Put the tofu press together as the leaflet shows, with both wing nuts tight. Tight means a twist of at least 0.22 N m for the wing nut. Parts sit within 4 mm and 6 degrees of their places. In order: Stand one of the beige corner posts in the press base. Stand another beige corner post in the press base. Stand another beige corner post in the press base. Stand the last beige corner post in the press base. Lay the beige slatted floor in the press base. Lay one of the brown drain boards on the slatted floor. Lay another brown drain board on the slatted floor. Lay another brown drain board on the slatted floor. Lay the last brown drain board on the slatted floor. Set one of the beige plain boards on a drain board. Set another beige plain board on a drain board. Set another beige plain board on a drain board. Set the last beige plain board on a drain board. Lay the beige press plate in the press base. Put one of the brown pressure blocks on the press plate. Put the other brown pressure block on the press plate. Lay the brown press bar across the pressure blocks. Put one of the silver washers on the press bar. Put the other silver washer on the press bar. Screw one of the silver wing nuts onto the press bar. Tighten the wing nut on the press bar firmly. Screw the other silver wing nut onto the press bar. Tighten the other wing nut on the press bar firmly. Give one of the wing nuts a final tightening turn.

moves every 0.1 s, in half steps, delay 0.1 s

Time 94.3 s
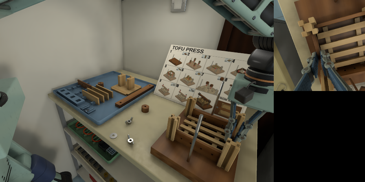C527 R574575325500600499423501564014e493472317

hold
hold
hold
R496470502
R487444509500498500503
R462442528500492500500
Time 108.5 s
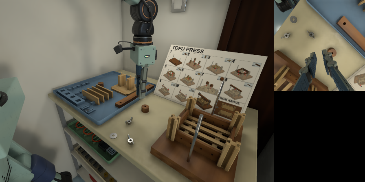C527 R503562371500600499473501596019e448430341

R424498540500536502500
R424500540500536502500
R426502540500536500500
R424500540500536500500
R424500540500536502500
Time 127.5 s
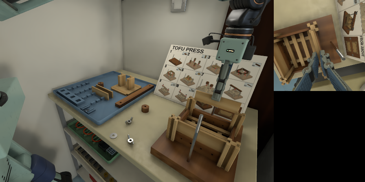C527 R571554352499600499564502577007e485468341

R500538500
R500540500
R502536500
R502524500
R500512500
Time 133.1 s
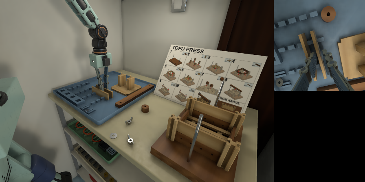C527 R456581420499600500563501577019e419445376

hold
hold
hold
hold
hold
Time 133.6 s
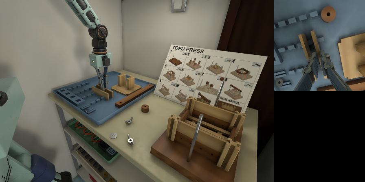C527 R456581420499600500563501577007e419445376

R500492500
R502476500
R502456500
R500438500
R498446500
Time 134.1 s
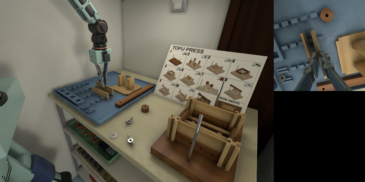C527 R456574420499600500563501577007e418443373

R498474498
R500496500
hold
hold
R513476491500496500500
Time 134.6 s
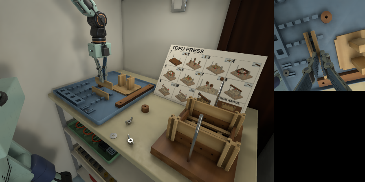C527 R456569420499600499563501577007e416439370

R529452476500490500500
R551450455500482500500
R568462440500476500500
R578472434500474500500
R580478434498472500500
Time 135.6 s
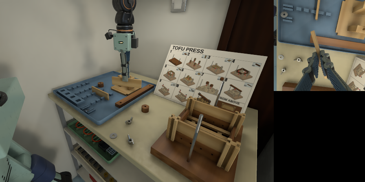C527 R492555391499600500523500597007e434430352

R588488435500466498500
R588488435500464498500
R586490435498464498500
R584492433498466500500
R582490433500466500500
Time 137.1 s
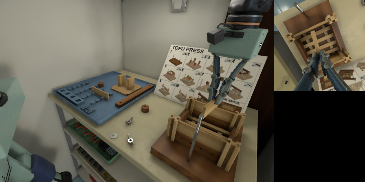C527 R562547335499600500432500573007e477449328

R561520451500482498500
R540528468500490498500
R519520487500496498500
R506510496500498498500
hold
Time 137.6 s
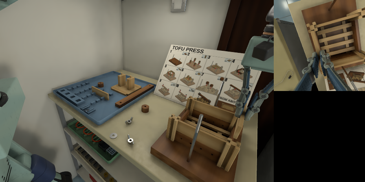C527 R574552325499600500423499564007e488463320

hold
hold
hold
R498504498498500500500
R498508498
R498508498498500500500
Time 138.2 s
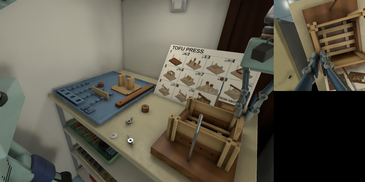C527 R573552325500600499423501564007e488463321

R500508500
R500510500
R500514500
R498526500
R498536500
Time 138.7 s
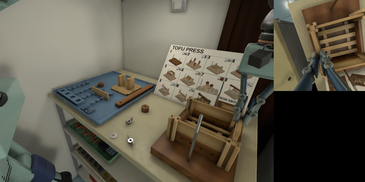C527 R573556325500600499423501564007e489464321

R500540500
R502536500
R502526500
R502512500
R500504500
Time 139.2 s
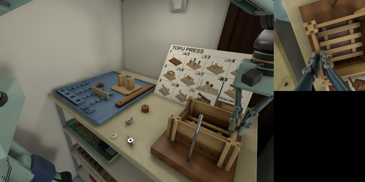C527 R573564325500600499423501564007e490467321

hold
hold
R500504500500500500514
R500504500500500500513
hold
hold
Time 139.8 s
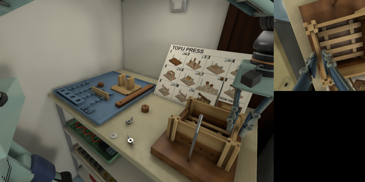C527 R573565325500600499423501564020e490468321

hold
hold
R494476504
R483454511500496500500
R456456532500486500503
R429476552500478500500
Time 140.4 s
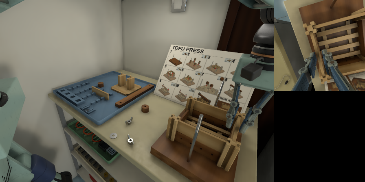C527 R572560326500600499422501563020e488463322

R418488563500474500496
R416494563500474500500
R418502561500472502500
R419506557500470502500e454460525
R416506559500470502500e455462523
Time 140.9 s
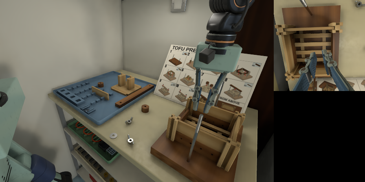C527 R550557342501600499410502543018e474445328

R412502561500468502500
R412502561500468502500
R414504561500468502500
R414504561500466500500
R417506557500466500500
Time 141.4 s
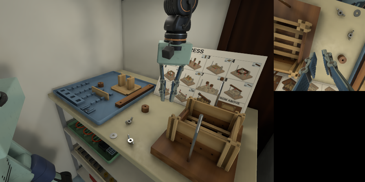C527 R526558359501600499401501513018e461435333

R414508559500466502500
R416510559500466502500
R416508561500466502500
R418508561500466502500
R418506559500466502500
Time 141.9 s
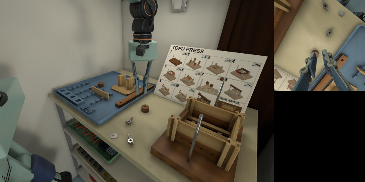C527 R503560375502600499402502480018e452430337

R418504559500468500500
R416504559502468500500
R416504563502468502500
R418504563500470502500
R418506561500470500500
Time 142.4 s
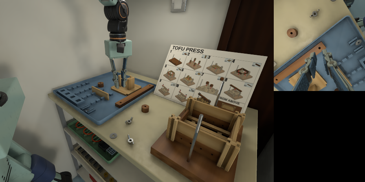C527 R480562392501600500413501451018e444429342

R418510559500470500500
R421514558500472500500
R420524560502474502500e480516543
R427536554502476502500e483522547
R450546535500482500500
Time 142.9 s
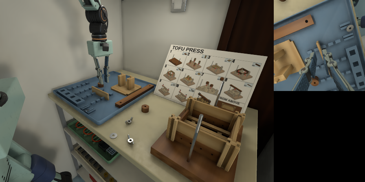C527 R457565408501600500430501429018e438431352

R475546521500490500500
R492530508
R498512502
R500504500502500500500
hold
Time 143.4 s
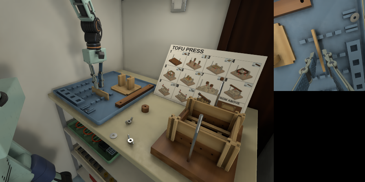C527 R450574414501600500437501423018e438437360

hold
hold
R502508500
R504518500
R502522500
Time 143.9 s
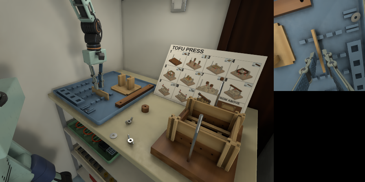C527 R450576414501600501437501423018e438437360

R498522500
R498520498
R500516500
R500508500
hold
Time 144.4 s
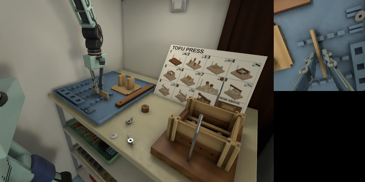C527 R450581414501600501437501423018e439440364

hold
R500500500500500500481
hold
hold
hold
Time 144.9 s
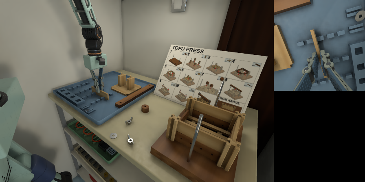C527 R450581414501600501437501423007e439440364

hold
hold
R500492500
R500476500
R502454502
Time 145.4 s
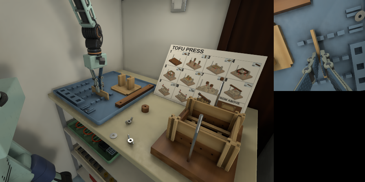C527 R450580414501600501437501423007e439440363

R502436502
R500444500
R500474500
hold
hold
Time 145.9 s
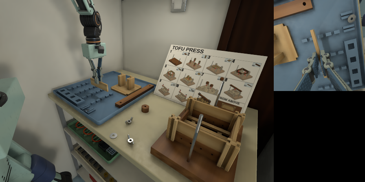C527 R450568414501600501437501423007e437434356

hold
R513476491500506500500
R527454480500512500500
R550450463500520500500
R569458452500530500500
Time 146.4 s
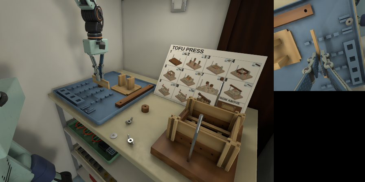C527 R454562411501600501432502427007e437431353

R575468448498534500500
R573476448498536500500
R569482450498536500500
R569486450498536500500
R567488454500534500500
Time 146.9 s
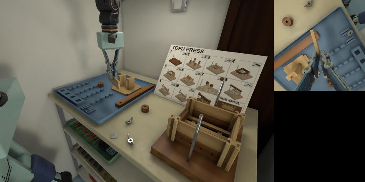C527 R475555397501600500412501453007e439427342

R567490456500534500500
R569490456498536500500
R569490454498536500500
R567492454498534498500
R563492453498534498500
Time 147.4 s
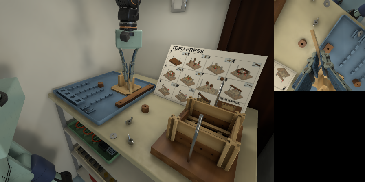C527 R493552384500600499401500486007e444427338

R563492453500536500500
R563490453500536500500
R565490454500534500500
R565490456498534500500
R569490456498534500500
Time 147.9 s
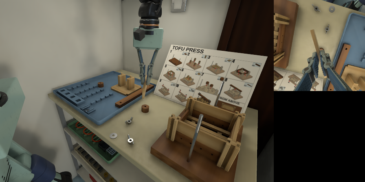C527 R511549372500600498402500519007e450429335

R571492454500536500500
R573494452500536500500
R575494450500534498500e536524502
R579498448500534498500
R579502446500532500500
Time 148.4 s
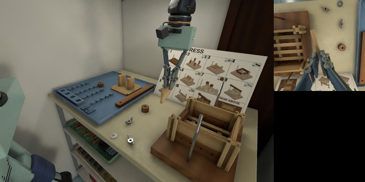C527 R532547358499600498414500551007e459434335

R561516457498524500500
R538524474500514498500
R517520489
R504510496500502498500
hold
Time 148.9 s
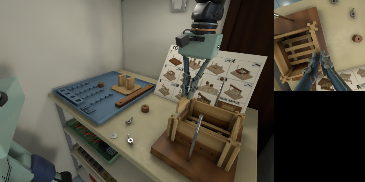C527 R544551350498600499423500564007e469442334

hold
R500500500
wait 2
R500504500
R498510500500500498500
R498510498502498496500
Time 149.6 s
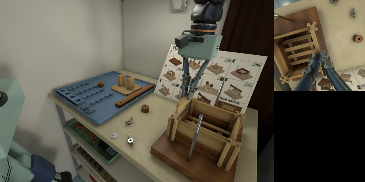C527 R544552350499600498423500564007e469442334

R498508500
R500508500500500500500
R500514500
R502524500
R502536500
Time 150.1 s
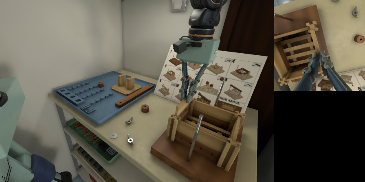C527 R543555350500600499423501564007e469442334

R502540502
R500536500
R500524500
R500514500
hold
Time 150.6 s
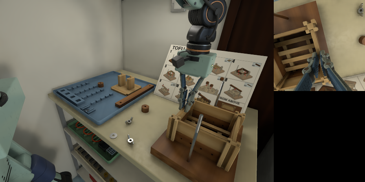C527 R544564350500600499423501564007e472446335

hold
R500504500500500500514
R500504500500500500513
hold
hold
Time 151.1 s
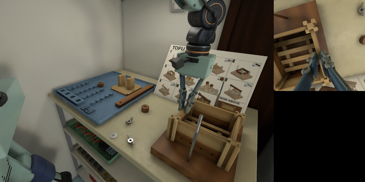C527 R544565350500600499423501564015e473446335

hold
hold
R498470502
R494442508500500500540
R476440535500500500540
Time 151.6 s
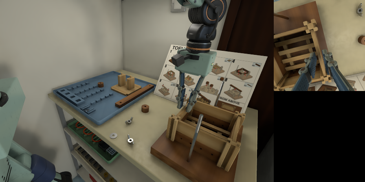C527 R543561351500600499423501564020e472445334

R456454564500500500540
R445468581498500500540
R445478587500500500540
R443488591500500500540
R443492593500500502540
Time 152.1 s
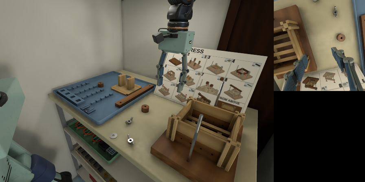C527 R531551370501600499423501564078e461438339

R443496591500500502527
R443500589
R443500587
R443500587
R443502587e472508540
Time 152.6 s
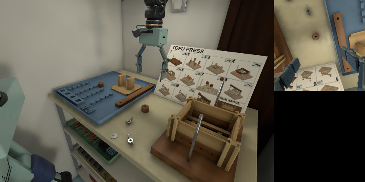C527 R515550395500600498423501564112e453437349

R441504587
R441506587
R443504587
R443506587
R441514585
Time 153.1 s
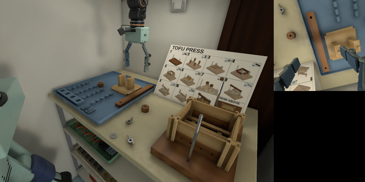C527 R499551419500600498423501564112e446441360

R445524583
R449532579
R465542556
R480544531
R493528510
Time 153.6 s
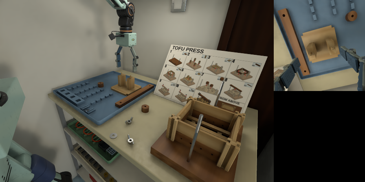C527 R486559438500600498423502564112e442450372

R498512502
R500504500
hold
hold
hold
R500514500500500498500
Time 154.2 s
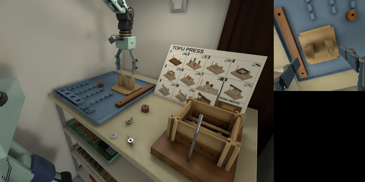C527 R485562439500600499423501564112e442452374

R500530500
R500540502
R500542502
R500536500
R498528500
